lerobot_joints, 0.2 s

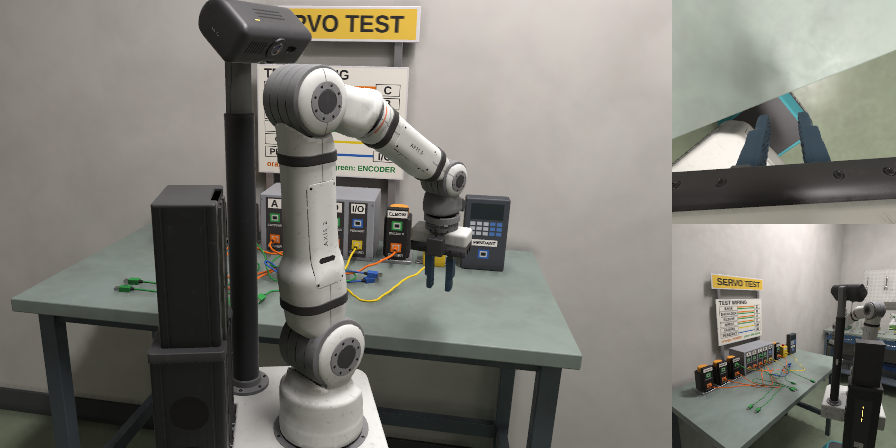R joints -36 -11 131 2 54 -22, 314 196 131, 6 9 -99, 84 -55 0, 28. Torso joints 386. Base. Camera -17 -860 557, 11 96 -27, 99 -10 2
{"j1.pos": -36.2, "j2.pos": -11.1, "j3.pos": 131.1, "j4.pos": 2.5, "j5.pos": 54.4, "j6.pos": -21.9, "grip.pos": 25, "t1.pos": 385.8, "forward.pos": 0.0, "left.pos": 0.0, "turn_left.pos": 0.0}

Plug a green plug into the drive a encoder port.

{"j1.pos": -38.5, "j2.pos": -12.9, "j3.pos": 133.5, "j4.pos": 6.5, "j5.pos": 53.2, "j6.pos": -42.9, "grip.pos": 25, "t1.pos": 385.9, "forward.pos": 0.0, "left.pos": 0.0, "turn_left.pos": 0.0}
